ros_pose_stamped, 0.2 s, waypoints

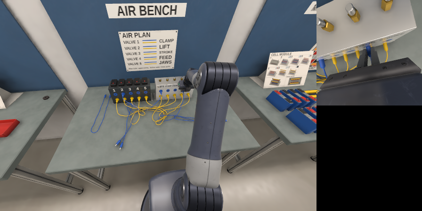R 681 -122 109, 48 0 -88, 0 -100 -1, 13. Base. Camera 19 144 657, 69 -8 -72, -11 -99 0
pose: {position: {x: 0.6812, y: -0.1216, z: 0.1094}, orientation: {x: -0.968, y: 0.002, z: -0.249, w: 0.002}}
gripper: {position: 0.0125}
base: {forward: 0.0000, left: 0.0000, turn_left: 0.000}

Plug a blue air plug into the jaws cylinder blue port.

pose: {position: {x: 0.6815, y: -0.1214, z: 0.1093}, orientation: {x: -0.967, y: 0.002, z: -0.256, w: 0.002}}
gripper: {position: 0.0002}
base: {forward: 0.0005, left: -0.0005, turn_left: 0.000}
